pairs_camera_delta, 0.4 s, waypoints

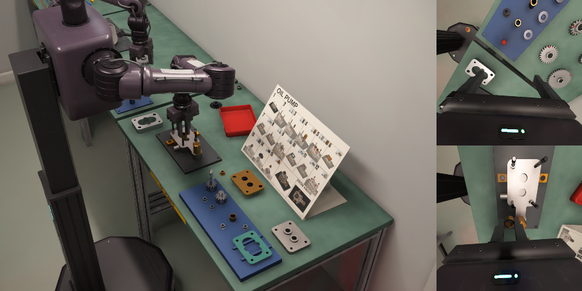R -128 -49 1872, -1 78 63, 82 -36 45, 21. L -315 -326 2110, 0 77 64, 43 -58 70, 110. Base. Camera 1256, 0 -77 -63

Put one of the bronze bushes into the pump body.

R: position x=-14 y=-39 z=+77 rotation rx=+0.3 ry=+0.0 rz=+0.0 grip=-21 | L: position x=+0 y=+0 z=+0 | base forward=+0 left=+0 turn_left=+0.0
